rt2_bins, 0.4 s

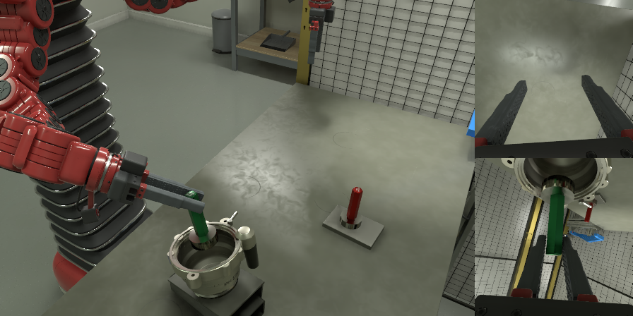R 734 -331 248, 75 50 -44, -61 77 -17, 22. L 651 354 238, 0 0 -100, -21 98 0, 80. Camera 1054 -709 713, -42 67 -61, 85 53 -1

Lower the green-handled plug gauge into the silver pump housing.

0 134 128 100 124 132 127 255 128 128 128 128 128 128 0
